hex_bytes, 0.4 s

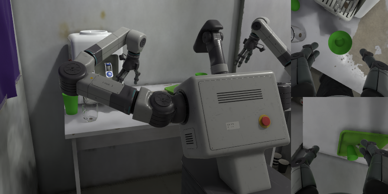R 576 312 1528, -24 95 22, -67 0 -74, 105, tips 0 -62 146, 12 61 147, -12 61 147. L -90 372 1259, -21 96 19, 68 0 73, 105, tips 0 61 145, 12 -61 147, -12 -61 147. Camera 515, 0 33 94, 100 -1 0

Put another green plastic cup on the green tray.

8027FF7FF80080080129780080080080080080080080080080E8028ED8008008012A3800800800800800800800800800
